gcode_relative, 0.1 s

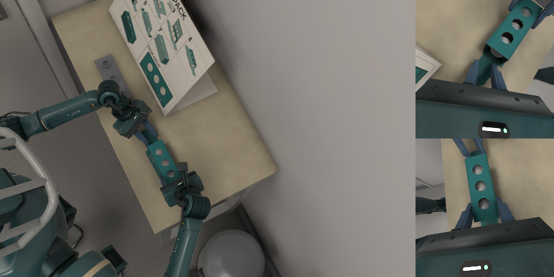R 421 -130 41, 20 61 -77, 95 -31 0, 49. L 465 5 17, 9 -65 -75, -99 -14 0, 26. Base. Camera 181 -340 1478, 27 14 -95, 68 -73 8

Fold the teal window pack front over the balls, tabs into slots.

T1 G91 G1 X-0.5 Y-0.6 Z-2.1 A0.0 B0.0 C0.0 S45.8
